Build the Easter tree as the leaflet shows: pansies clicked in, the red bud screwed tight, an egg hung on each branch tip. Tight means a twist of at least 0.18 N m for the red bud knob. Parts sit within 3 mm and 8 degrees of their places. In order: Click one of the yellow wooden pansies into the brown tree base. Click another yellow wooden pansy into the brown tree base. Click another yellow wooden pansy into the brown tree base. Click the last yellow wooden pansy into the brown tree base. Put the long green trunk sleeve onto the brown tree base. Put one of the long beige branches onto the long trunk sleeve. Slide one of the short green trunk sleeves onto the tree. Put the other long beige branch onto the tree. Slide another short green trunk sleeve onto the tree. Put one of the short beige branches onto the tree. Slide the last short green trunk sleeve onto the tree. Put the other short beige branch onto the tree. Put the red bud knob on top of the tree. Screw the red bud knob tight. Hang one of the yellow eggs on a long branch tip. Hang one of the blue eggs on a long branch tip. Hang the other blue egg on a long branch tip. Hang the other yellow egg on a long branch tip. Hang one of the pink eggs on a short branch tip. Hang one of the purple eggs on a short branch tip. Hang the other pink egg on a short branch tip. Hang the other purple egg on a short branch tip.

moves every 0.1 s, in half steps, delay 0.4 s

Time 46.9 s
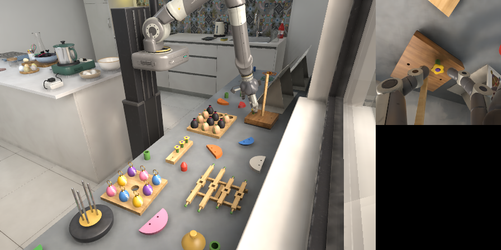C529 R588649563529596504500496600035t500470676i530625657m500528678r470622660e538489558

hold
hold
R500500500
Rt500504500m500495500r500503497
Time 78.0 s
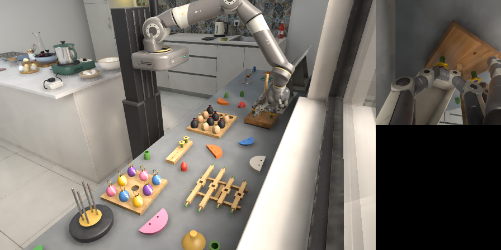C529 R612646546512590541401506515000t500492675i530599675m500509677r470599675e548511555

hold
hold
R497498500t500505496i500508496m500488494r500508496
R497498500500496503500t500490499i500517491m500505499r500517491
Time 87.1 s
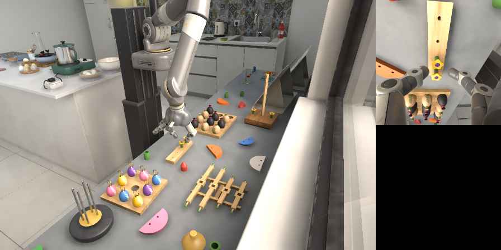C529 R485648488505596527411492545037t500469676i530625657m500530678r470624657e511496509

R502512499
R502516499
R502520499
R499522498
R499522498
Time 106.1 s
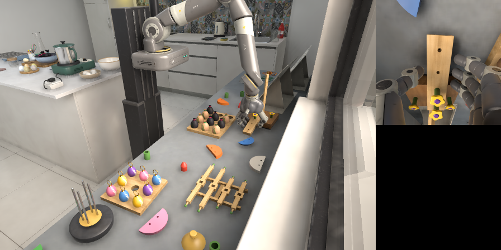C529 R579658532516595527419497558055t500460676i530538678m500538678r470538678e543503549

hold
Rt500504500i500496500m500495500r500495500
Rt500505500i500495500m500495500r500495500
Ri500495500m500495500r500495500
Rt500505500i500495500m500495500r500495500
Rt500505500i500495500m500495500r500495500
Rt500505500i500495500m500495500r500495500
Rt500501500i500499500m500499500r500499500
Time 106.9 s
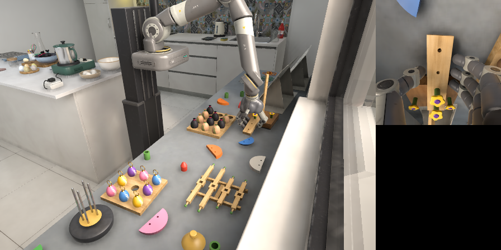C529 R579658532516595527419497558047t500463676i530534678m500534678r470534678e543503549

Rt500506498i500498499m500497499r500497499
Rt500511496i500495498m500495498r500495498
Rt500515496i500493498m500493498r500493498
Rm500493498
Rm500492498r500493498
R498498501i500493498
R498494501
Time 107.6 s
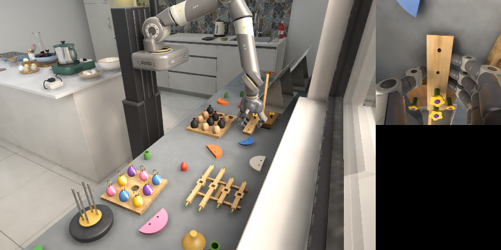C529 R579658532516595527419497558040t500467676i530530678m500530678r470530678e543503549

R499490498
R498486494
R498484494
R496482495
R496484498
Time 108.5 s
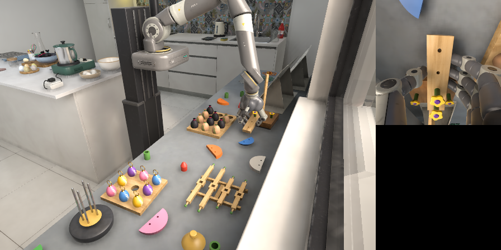C529 R578653531516595527419497558039t500468676i530530678m500530678r470530678e542500550

hold
R496494495498500501500
R494488489497500502500
R489480481494498505500
R480472473490498507500
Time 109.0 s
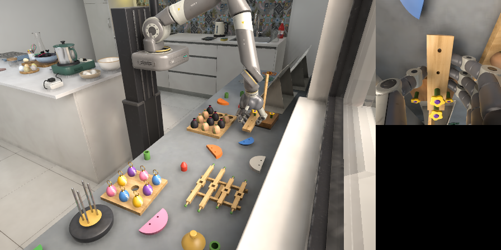C529 R578652531516595527419497558039t500468676i530530678m500530678r470530678e542499550

R474464462486498508500
R467460455484498509500
R458466446487498509500
R451474437489496508500
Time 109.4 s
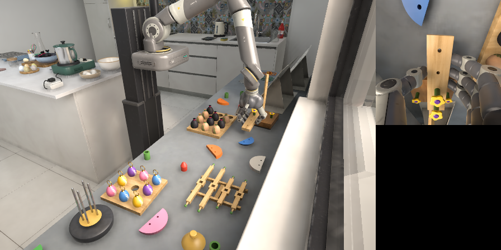C529 R575648526513597523419497558039t500468676i530530678m500530678r470530678e541496553

R446482433492496506500
R444484434494496505500
R444488434494496505500
R444492434495496504500
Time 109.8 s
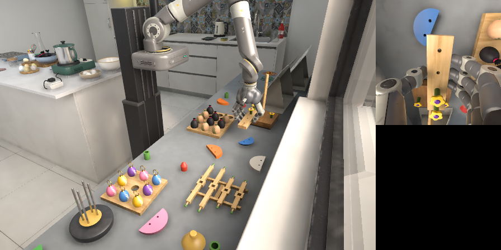C529 R566641514506599513417498556039t500468676i530530678m500530678r470530678e539491556

R443492433495496504500
R443492433494496505500
R446492433494498505500
R445492436495496504500
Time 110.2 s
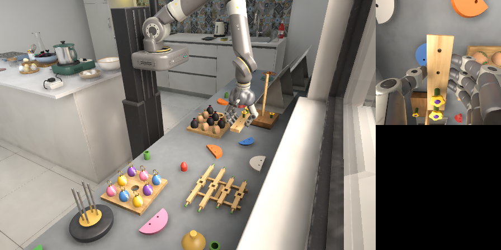C529 R553638500503600509416498554039t500468676i530530678m500530678r470530678e536490550

R437496442495496504500
R429500451495496504500
R422502468496496501500
R417502482497496500500
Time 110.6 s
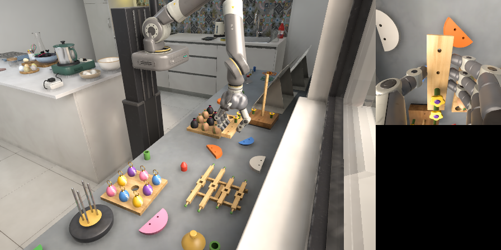C529 R540637485500600505414497551039t500468676i530530678m500530678r470530678e534490543

R412506492500494500500
R412510498500494500500
R414512498500496500500
R413510497500496500500
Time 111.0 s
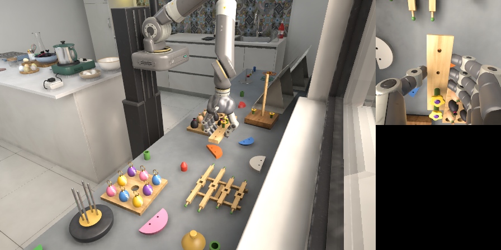C529 R521637477498600502412498548039t500468676i530530678m500530678r470530678e529489535

R414508498501494502500
R418508501
R425514503500496500500
R434522501498496501500
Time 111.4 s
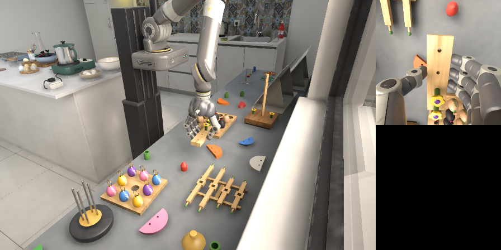C529 R501640477498600502411498545039t500468676i530530678m500530678r470530678e520487526

R450536502
R467546502500498500500
R482548503
R492544503
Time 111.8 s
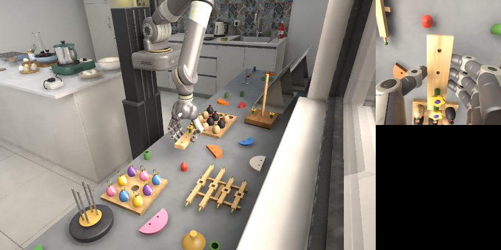C529 R486644478498600502409497542039t500468676i530530678m500530678r470530678e512487516

R497538502
R497532502
R498526501
R498520501
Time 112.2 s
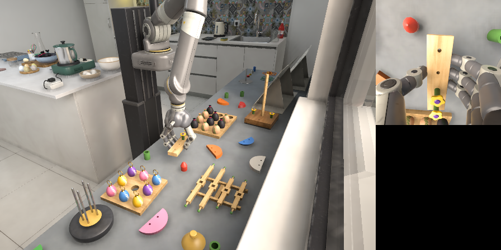C529 R482654478498600502409497541039t500468676i530530678m500530678r470530678e508494508

R500512500
R500506500
R500502500
hold
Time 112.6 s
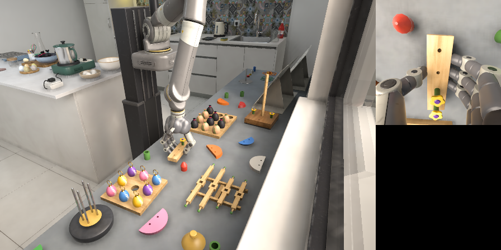C529 R482660478498600502409497541039t500468676i530530678m500530678r470530678e506498504

hold
R500502500
R500504503
R500504503
R500504500
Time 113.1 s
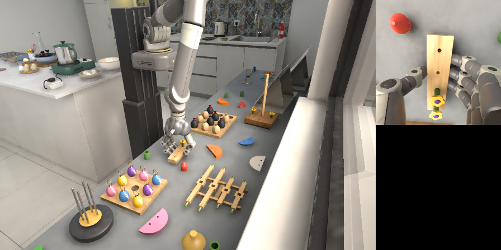C529 R482661478498600502409497541039t500468676i530530678m500530678r470530678e506499503

R500504500
R500502500
hold
R500504500
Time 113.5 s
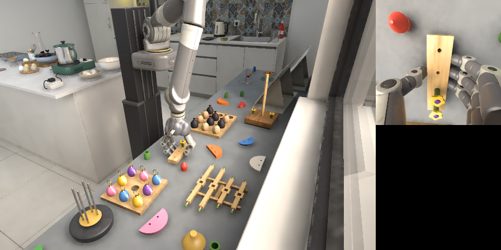C529 R482662479498600502409497541039t500468676i530530678m500530678r470530678e506500502

hold
hold
Rt500507498i500497499m500496499r500496499
Rt500499500i500499500m500499500r500499500
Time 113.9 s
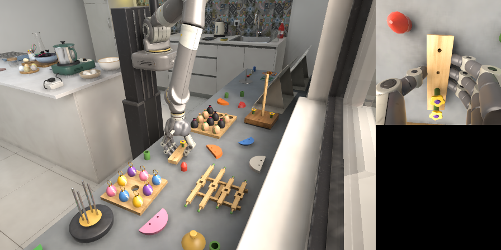C529 R482662479498600502409498541039t500468676i530530678m500530678r470530678e505500502

Rt500498500i500501500m500502500r500501500
Rt500497500i500503500m500503500r500503500
Rt500496500i500504500m500504500r500504500
Rt500491501i500508500m500508500r500508500
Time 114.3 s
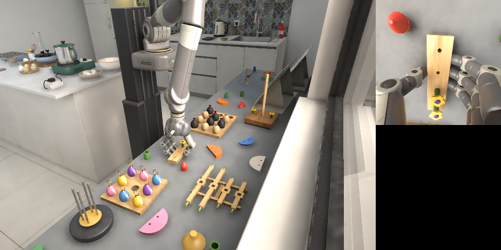C529 R482662479498600502409498541040t500468675i530531678m500531678r470531678e505500502

Rt500487501i500509500m500508500r500509500
Rt500486501i500507500r500507500
Rt500486501i500503500
Rt500489500r500501500
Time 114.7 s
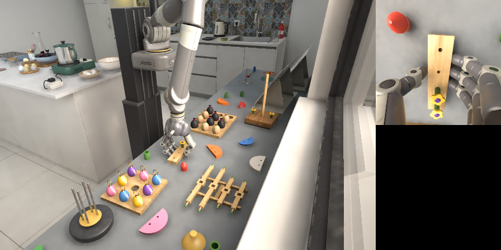C529 R482662479498600502409498541044t500466675i530534678m500534678r470534678e505500502

hold
Rt500494500
R500500500t500497501
R500496500
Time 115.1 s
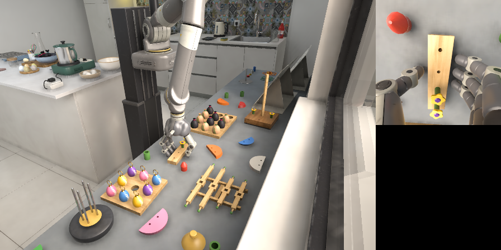C529 R482662479498600502409498541062t500456676i530541678m500541678r470541678e505500502

R500486500t500502501
R500476500t500506500
R498468501t500506500
R498460504503500500500
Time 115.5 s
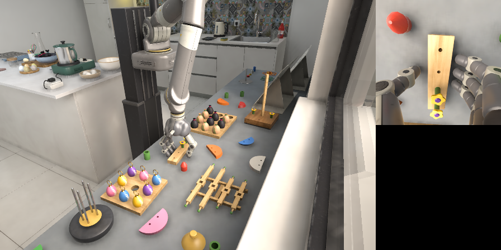C529 R482662479498600502409498541068t500450676i530541678m500541678r470541678e505500502

R503456508506500498500t500503500
R508460514514502495500
R510468520520504493500
R511478524521504492500
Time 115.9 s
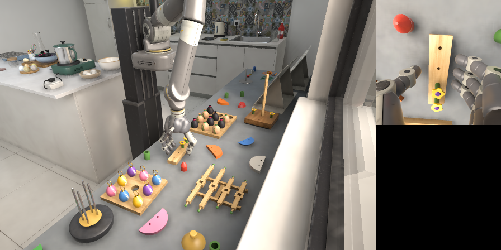C529 R482656479498600502409497541064t500454676i530541678m500541678r470541678e507494506

R512486526521502492500
R508492521518502494500
R506494515514502495500
R504496509509500496500
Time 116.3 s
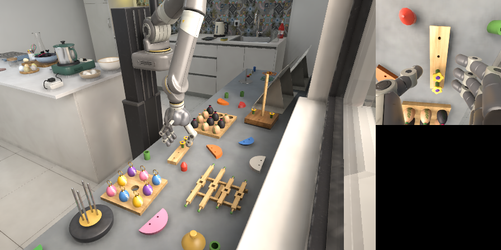C529 R484648483502599513410497542062t500456676i530541678m500541678r470541678e508491510

hold
hold
R500500500
hold
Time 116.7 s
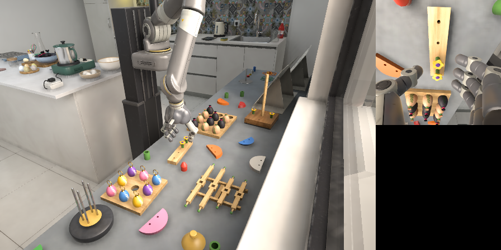C529 R486646487507597525410496543062t500456676i530541678m500541678r470541678e507491508

hold
Rt500498501i500505501m500503501r500505501
Rt500487503i500522503m500515503r500520502
Rt500468504i500548498m500528503r500551497
Rt500456500i500566487m500540500r500569485
Rt500463497i500553484m500536497
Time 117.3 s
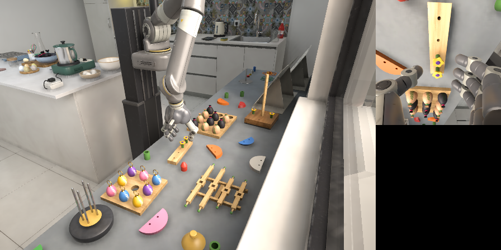C529 R486646487508596525410496543062t500456676i530542678m500541678r470542678e506492508

Ri500535484m500524496r500533484
Rt500490497i500519487r500517487
Rt500495498i500512490r500510491
hold
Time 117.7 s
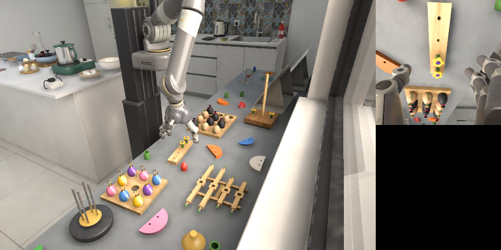C529 R486646487508596525410496543139t500418679i530605671m500580681r470607670e506492508

Rt500507499m500492500
R501504502t500511500m500488500
R501508502t500511500m500488500
R501510502t500509499m500489499
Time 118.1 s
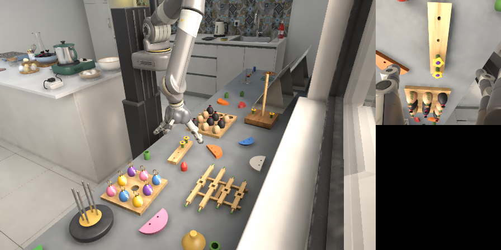C529 R486646487508596525410496543152t500408676i530621660m500590678r470619662e506492508

R501514502t500508499m500489499
R500518503t500507500m500489500
R500520503t500507500m500488500
R501518502t500507500m500487501
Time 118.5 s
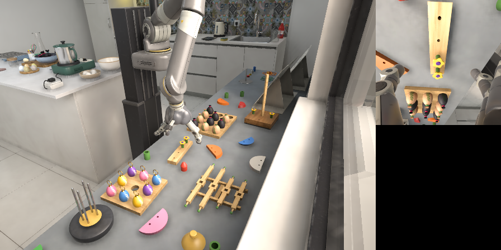C529 R486647488508596525410496543133t500420676i530619662m500576678r470619662e507493507

R501516502t500507499m500488500
R498516501t500508499m500488500
R497512500t500508500m500489500
R500510500t500509500m500488500
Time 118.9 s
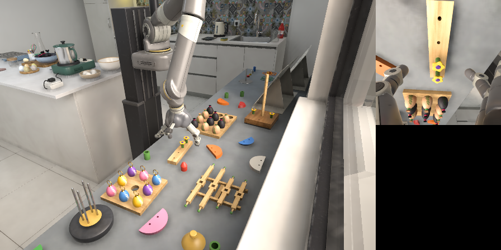C529 R486652488508596525410496543111t500428676i530619662m500562678r470619662e507496505

R501508502t500510500m500488500
Rt500510500m500488500
R500502500t500510500m500488500
Rt500509500m500488500
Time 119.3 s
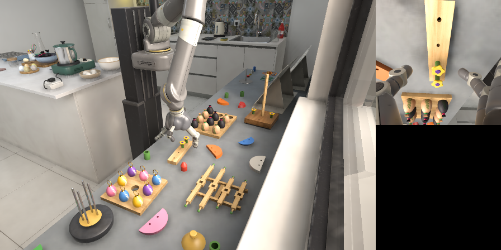C529 R486655488508596525410496543089t500436676i530619662m500548678r470619662e507498504

Rt500511500m500495500
Rt500512500m500495500
Rt500512500m500497500
Rt500512500
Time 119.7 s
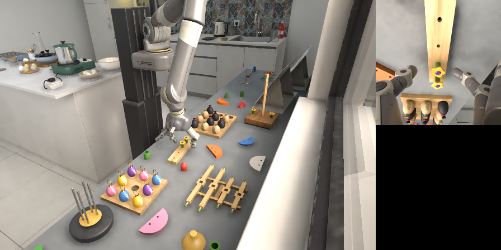C529 R486655488508596525410496543061t500448676i530619662m500533678r470619662e507499504

Rt500512500
Rt500502499m500496499
Rt500505498i500503498m500490497r500503497
Rt500501500i500505495m500499500r500506495
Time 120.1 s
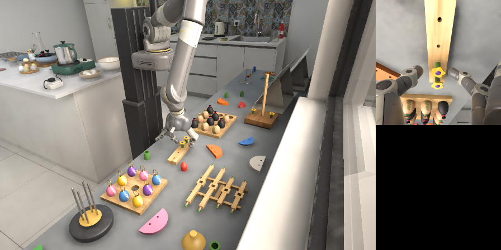C529 R486655488508596525410496543047t500460676i530619662m500529678r470619662e507499504

R499498498t500507499i500504497m500494499r500504496
Rt500500501i500504496m500505502r500506494
Rt500501500i500502498m500501500r500503497
Rt500501501m500505501
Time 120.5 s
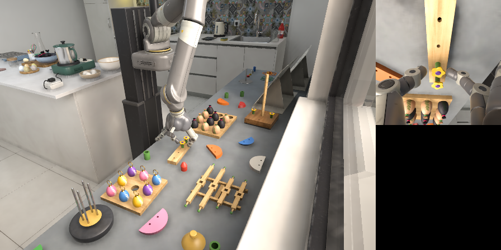C529 R486655488508596525410496543035t500466675i530622660m500524677r470620661e507499504

hold
hold
Rt500505500m500496500
Rt500505500
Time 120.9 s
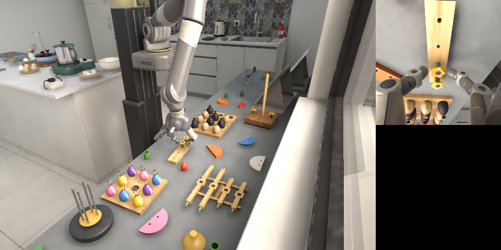C529 R486655488508597525410496543036t500468676i530624657m500527678r470625657e507499504

Rt500505500m500495500
Rt500505500m500495500
Rt500505500m500496500
Rt500505500m500495500
Rt500502499i500498502m500497499r500498502
Rt500501499i500496504r500495504
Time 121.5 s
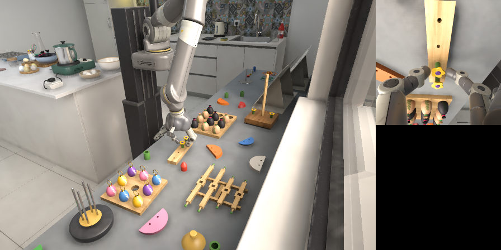C529 R486655488508596525410496543027t500473676i530624657m500523678r470625657e507499504

Ri500495505r500494505
Ri500494505r500494505
Ri500497502r500496503
hold
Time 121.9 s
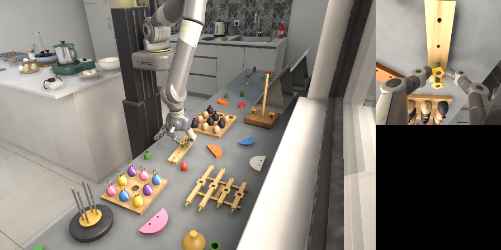C529 R486655488508596525410496543024t500475676i530624658m500522679r470624658e507499504

Ri500498501r500498502
hold
R500498500
R500496500
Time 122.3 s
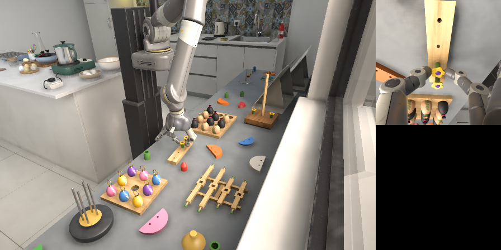C529 R486655488508596525410496543024t500475676i530618662m500522678r470617663e507499504

R500492500i500499501r500501499
R500490500
R500488500
R499486498r500499500
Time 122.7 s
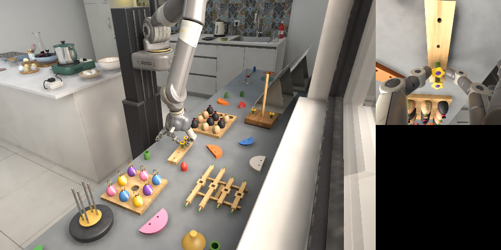C529 R486655488508597525410496543024t500475676i530616664m500522678r470616664e507498504

R499486498
R498488501
R500490500
R500492500
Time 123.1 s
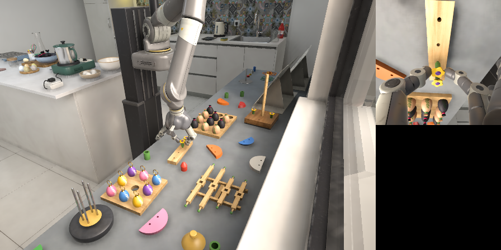C529 R486652488508597525410496543024t500475676i530615664m500522678r470617663e506496505

hold
R500498500
hold
hold
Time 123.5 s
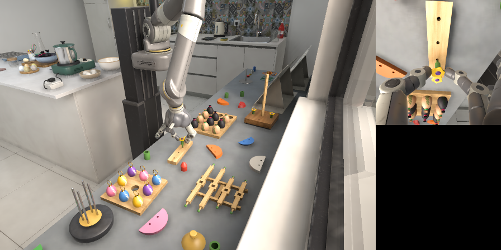C529 R486650488508597525410496543024t500475676i530615664m500522678r470615664e506494506

R501494502
R501486502
R503474500
R506466498
R518460497501502502500
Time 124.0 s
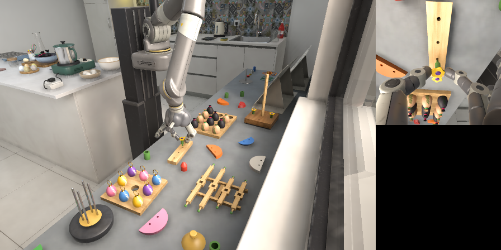C529 R486649488508596525410496543024t500475676i530615664m500522678r470615664e506494507

R535456497501504502500
R552454494501506502500
R562454494501506502500
R572458499500506500500
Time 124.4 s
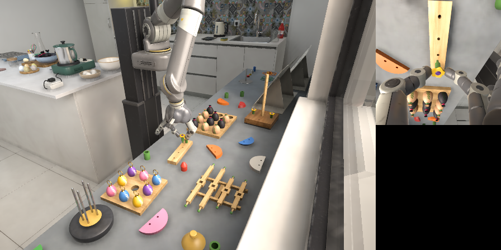C529 R487643488508597525410496543024t500475676i530615664m500522678r470616664e507488511

R577464510500506500500
R578474522501504502500
R577486533500504500500
R576496539500504500500
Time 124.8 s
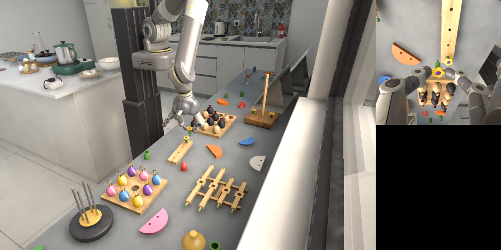C529 R501632486508597525412495548024t500475676i530615664m500522678r470616664e512482521

R575500541
R578498542502502499500
R577498540500504497500
R574498540
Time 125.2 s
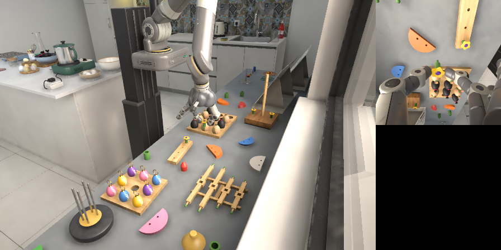C529 R518628493508597524414494551024t500475676i530615664m500522678r470616664e517479530

R574498540500502500500
R575498541500504500500
R575500544
R574502543
